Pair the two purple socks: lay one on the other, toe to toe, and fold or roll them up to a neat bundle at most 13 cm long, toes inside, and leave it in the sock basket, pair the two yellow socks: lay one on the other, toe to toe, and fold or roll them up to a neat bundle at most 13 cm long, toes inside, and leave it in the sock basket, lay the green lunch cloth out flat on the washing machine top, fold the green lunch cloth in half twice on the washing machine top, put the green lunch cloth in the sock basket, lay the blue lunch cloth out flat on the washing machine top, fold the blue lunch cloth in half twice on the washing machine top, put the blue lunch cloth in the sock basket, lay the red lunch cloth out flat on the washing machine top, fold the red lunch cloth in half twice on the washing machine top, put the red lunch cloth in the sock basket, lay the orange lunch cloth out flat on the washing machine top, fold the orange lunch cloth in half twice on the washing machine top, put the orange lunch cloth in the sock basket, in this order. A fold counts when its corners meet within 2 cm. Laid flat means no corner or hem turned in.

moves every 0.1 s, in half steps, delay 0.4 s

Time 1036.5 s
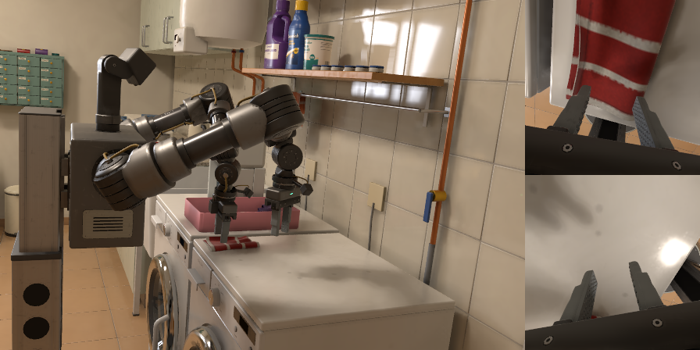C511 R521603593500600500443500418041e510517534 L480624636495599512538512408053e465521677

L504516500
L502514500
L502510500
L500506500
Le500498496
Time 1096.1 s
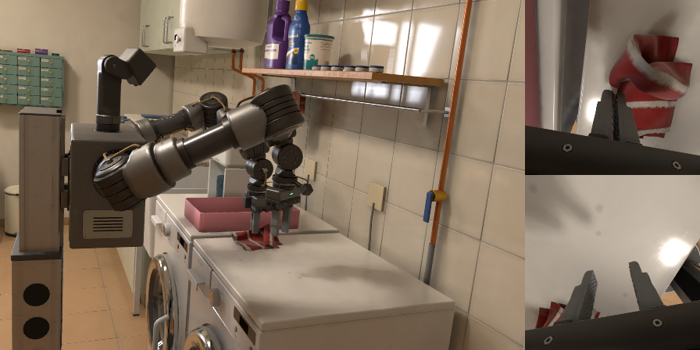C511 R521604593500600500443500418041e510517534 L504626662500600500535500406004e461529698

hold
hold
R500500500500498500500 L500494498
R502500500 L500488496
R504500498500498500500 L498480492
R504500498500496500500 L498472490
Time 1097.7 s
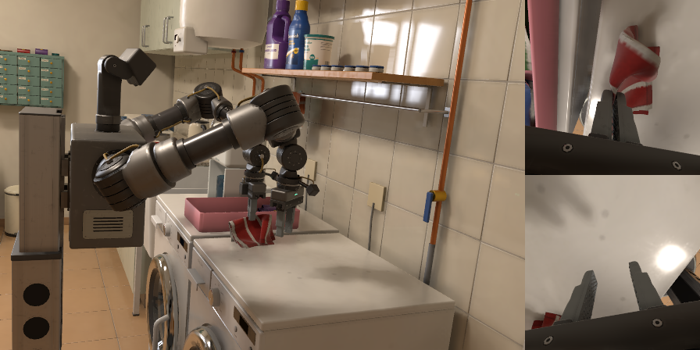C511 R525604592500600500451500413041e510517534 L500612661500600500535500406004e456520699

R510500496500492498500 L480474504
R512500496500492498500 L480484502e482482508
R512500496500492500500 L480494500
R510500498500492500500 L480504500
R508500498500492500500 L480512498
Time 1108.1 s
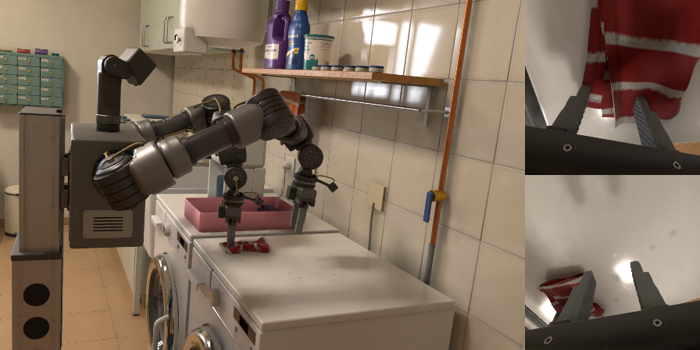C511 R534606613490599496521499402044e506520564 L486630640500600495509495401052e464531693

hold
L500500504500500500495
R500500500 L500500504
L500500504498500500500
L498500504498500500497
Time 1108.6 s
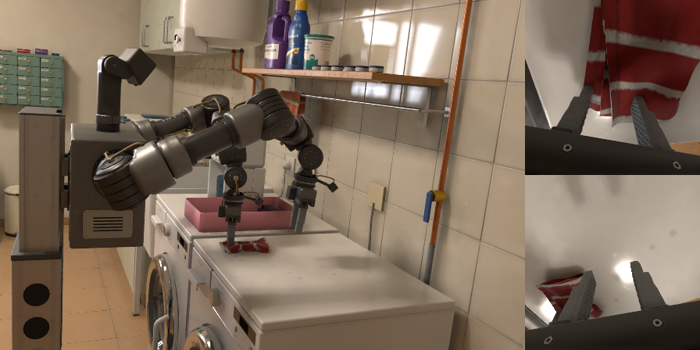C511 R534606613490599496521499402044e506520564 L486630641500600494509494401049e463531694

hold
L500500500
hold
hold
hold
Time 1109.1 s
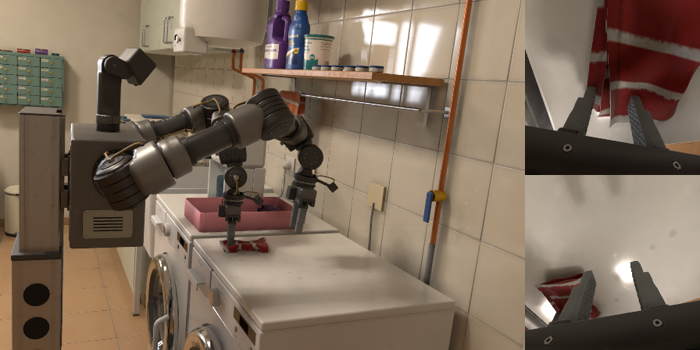C511 R534606614490599496521499402044e506520564 L486630642500600493509493401041e463531696

L500500498500500500506
R498500502 L500500498502500500510
R498502504500498500500 L500500494
R498502506 L500500494502500500504
R498504508500498500500 L500500492
R496504510 L500500494502500500505
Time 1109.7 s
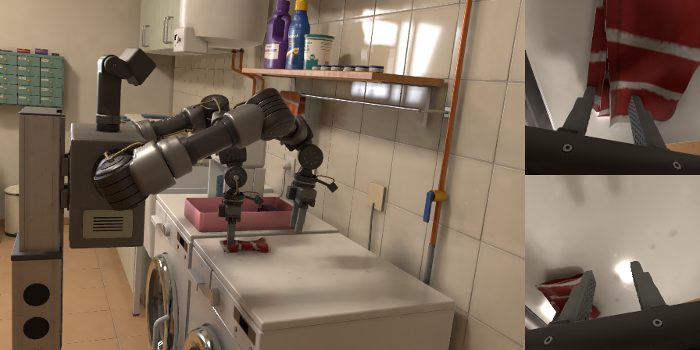C511 R534606614490599496521499402044e506520564 L486630642500600493509493401051e463531695

R494504510500498502500 L500500494
R494504512500496502500 L500500496
R496506512
R494506514500498502500 L500500500500500500497
R494506516500498502500 L500496500
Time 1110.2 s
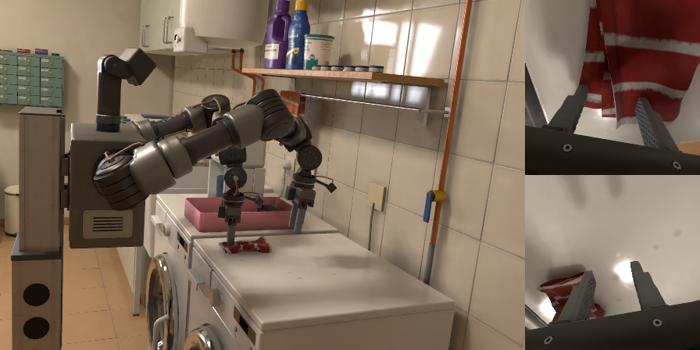C511 R533606616490599496522499403044e506521566 L486630640500600495509495401060e464531693

R494506516500496502500 L500492500
R494506516 L500486500
R494506516500496502500 L500482502
R494506516 L500480502
R494508516500496502500 L500482500
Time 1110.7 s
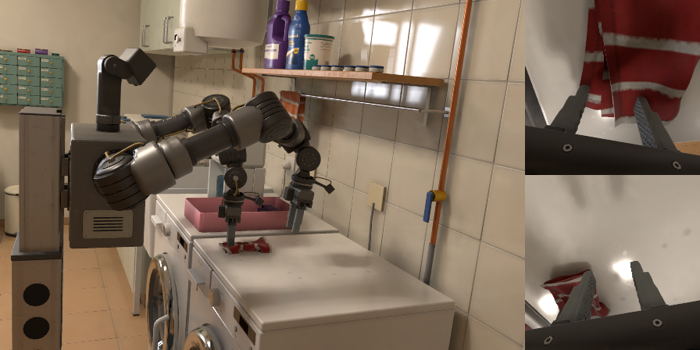C511 R532608619488599496525499403044e505523570 L486630640500600495509495401057e464530693

R494506514 L498486498500498498500
R494506514500496502500 L496488498502494496497
R494506514 L492490498504490494500
R494506512 L490490498504486494500
R496504510500498500500 L488490498506482492500
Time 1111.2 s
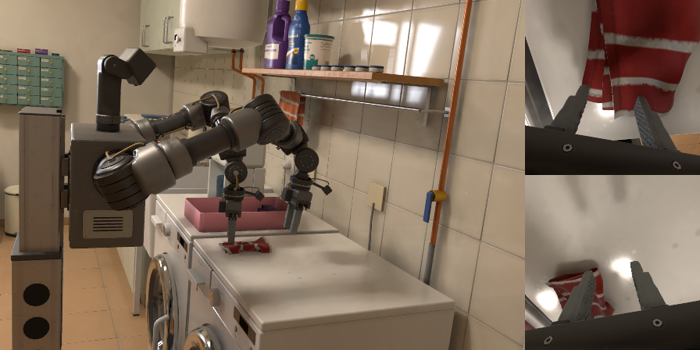C511 R530610623487599495528499404044e504525575 L486625640501600495509495401057e462527693

R496504510 L488492496506480492500
R496504508500498502500 L488494496506482492500
R498502506500498502500 L488494496506484492497
R498502506 L490494498506488494500
L494496498504492496500
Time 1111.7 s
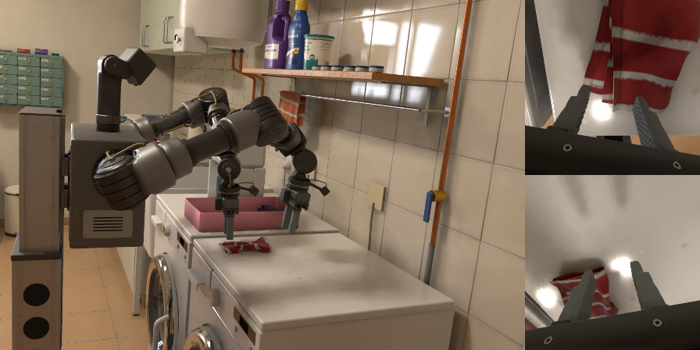C511 R529611626486599495530499405044e503526578 L483623640507600500522498402054e462524691

hold
hold
hold
hold
hold
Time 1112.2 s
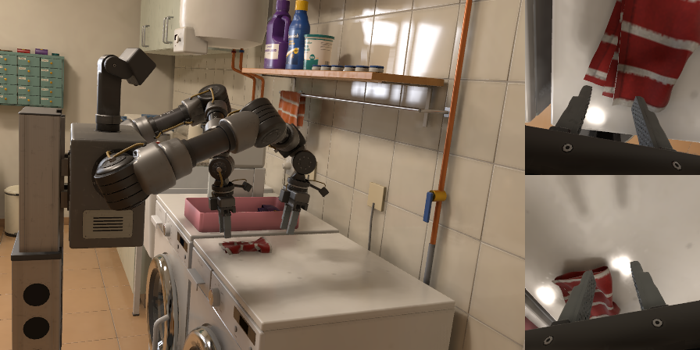C511 R528612628485599495531500405044e502527579 L482622639512599504531500405051e462522688

L498502500498496502500
L498504500494492504497e498504508
L498508500492488506500
L496512500488486506500
R500500500 L496516500488484506500
L496516498488484506500
L498514498490488506500
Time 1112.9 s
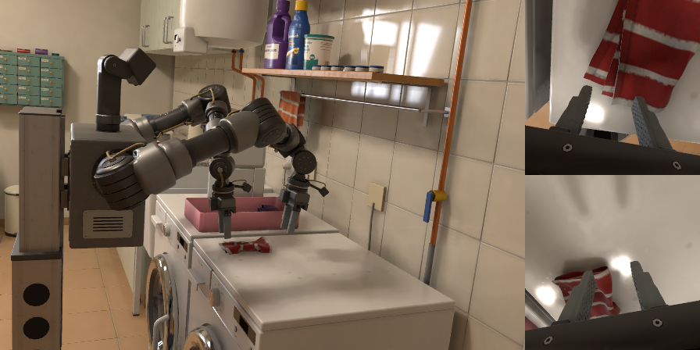C511 R529612628485599495531500405044e502527579 L481623639510599502534499406051e462522689

L498514498492492504500
L498514500
L500514500498498500500
L500514500
L500514500
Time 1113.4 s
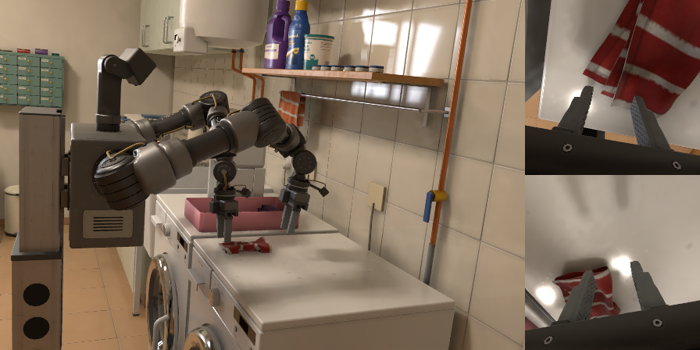C511 R529612628485599495531500405044e502527579 L481627639504600493546492412048e462529696

L500510500
L500508500
L500504498
L500500498500500500495
L500500498498500500500
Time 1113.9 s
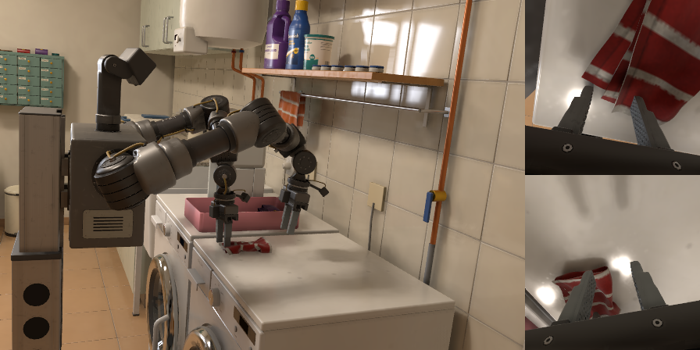C511 R529612628485599495531500405044e502527579 L480630639504600492547491412048e463531696

L502500496498500500491
L502500496498500498500
L502500494496500498494
L502500494496500498500
L504500494496500498497
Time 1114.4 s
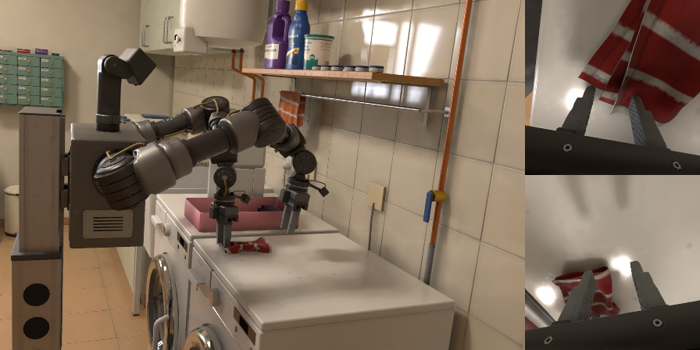C511 R529612628485599495531500405044e502527579 L481631638504600492547491412039e463532696

L504500494496500498500
L502500496496500498495
L502502496
L502500496498500498500
hold
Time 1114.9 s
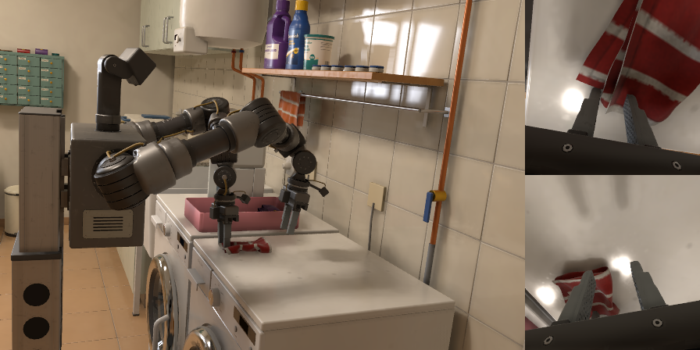C511 R529612628485599495531500405044e502527579 L481630637506599488547487413030e463533698

hold
hold
L500500500510500506497
L500498498520500512490
L502496494526500514490
L502496492526500514497
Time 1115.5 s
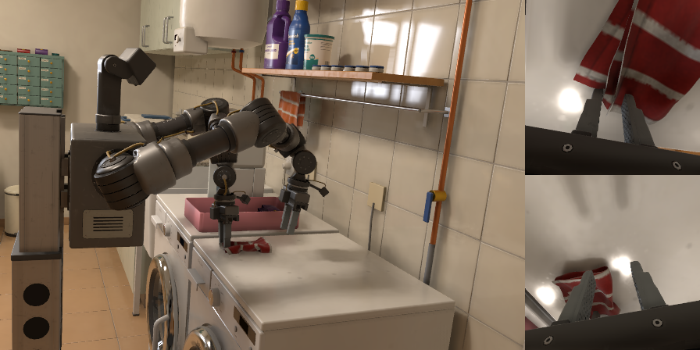C511 R529612628485599495531500405044e502527579 L482630636507599487547485413025e463534698

L502498494518500510500
L502500496508500504497e506490466
L504500498
L502500498500500500497
L502500494498500498500
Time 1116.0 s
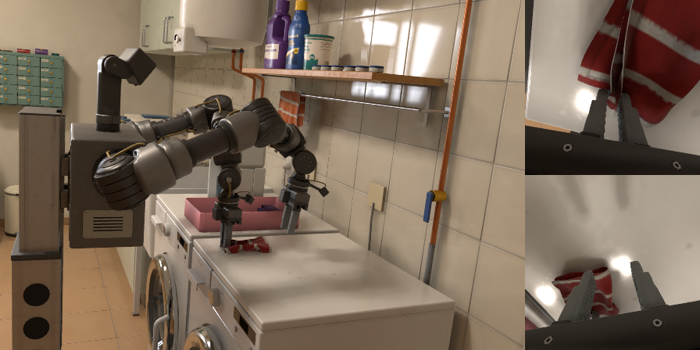C511 R529612627485599495531500405044e502527579 L482630635498600504547505412012e468530683

L502500494494500496500
L502500496490500496500
L500500498490500496500
L500500500
hold
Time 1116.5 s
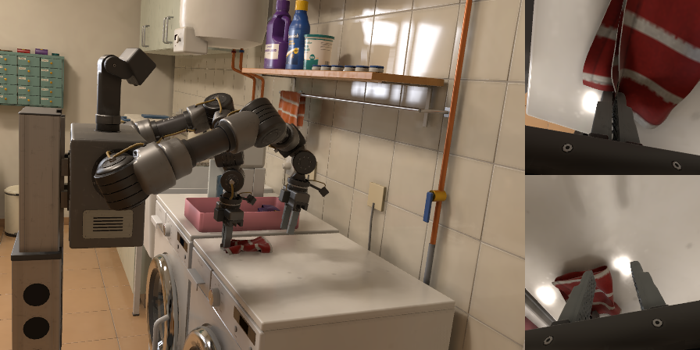C511 R529612628485599495531500405044e502527579 L483630634498600505547506412004e468529682

hold
hold
hold
hold
hold
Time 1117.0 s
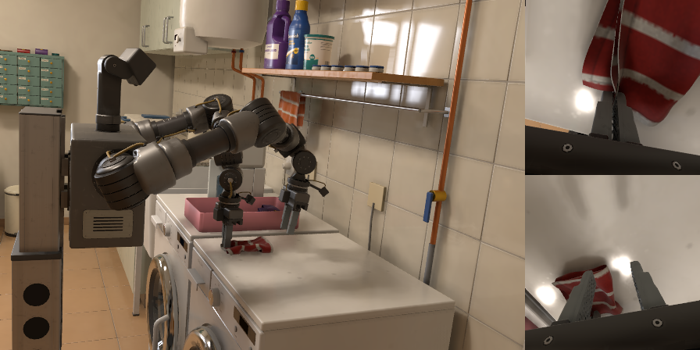C511 R529612628485599495531500405044e502527579 L483630634500600500547500412004e467530685

L500496498500500498500
L502490498502502496500
R500498500 L502484496502502494500
L502478494502504494500
R502498500 L502476494502504492500
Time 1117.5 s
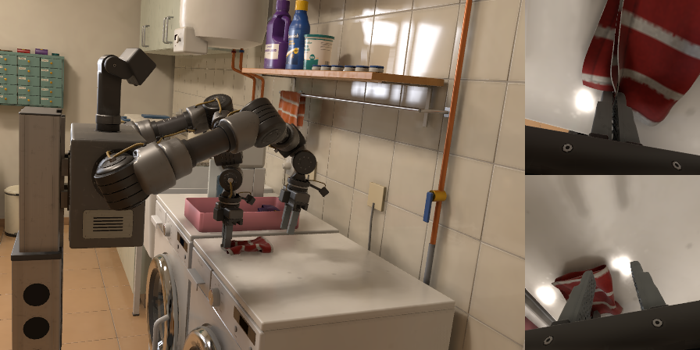C511 R529612628485599495531500405044e502527579 L483630634500600500547500412004e467530685

L502476494504504492500
R502498500 L502476490504504494500
L504478486504504494500
R502496500 L506478482502504494500
L506478480502502494500
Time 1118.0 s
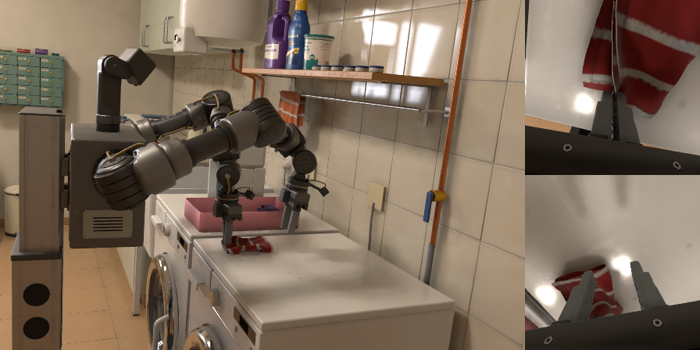C511 R529611628485599495531500405044e502527580 L484625633505600502545499411004e465525683

R502498502 L508480480502502494500
L508482478502504494500
R502498500 L510484474502504494500
L510486470502504496500
R502498500 L512490468502504496500
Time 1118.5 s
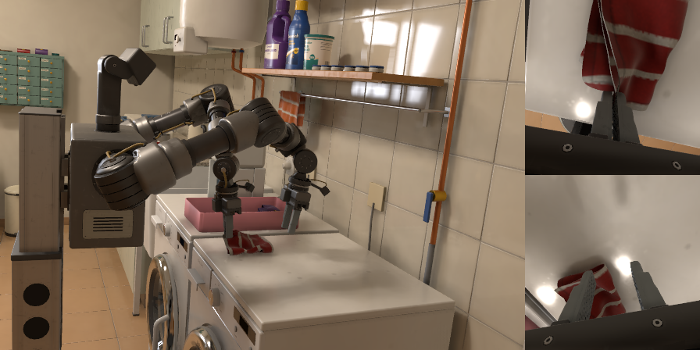C511 R529611628485599495531500405044e502527580 L485619629511599504542499409004e465520678

L512490468502504496500
R500498502 L510492472
L508494480502502498500
L504498490
hold
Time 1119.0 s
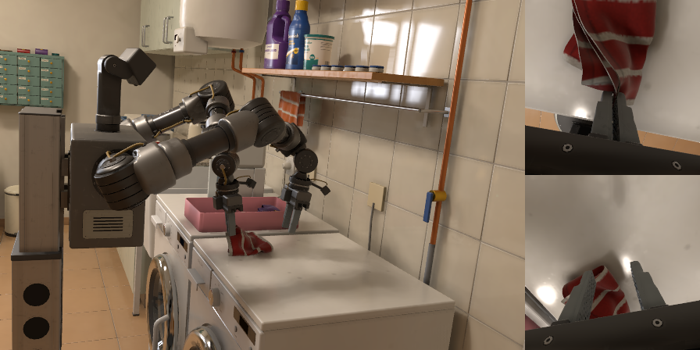C511 R530611628485599495531500405044e501527580 L488616622515599505539499408004e465518670

R500500500
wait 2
L502502494
R502498498 L506504486
L512508478500502500500
R504496496 L514512472e506506470
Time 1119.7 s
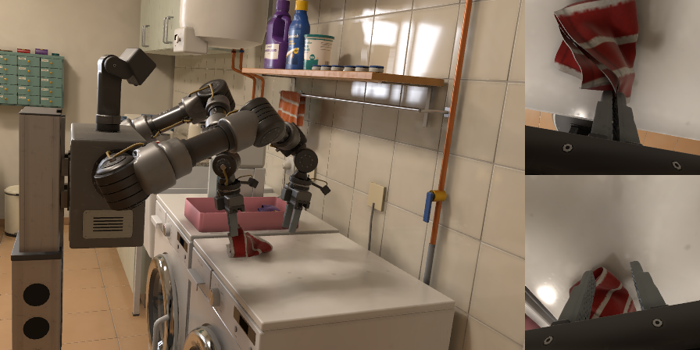C511 R530610628485599495531500405044e501527581 L489615618516598506538500407004e465518667

R504496496 L516514468500502500500
R506496494500502500500 L514514468500502500500
R506496494 L512516472500502500500
R506496494500502500500 L512516476
R506496494500502500500 L510518476500502500500
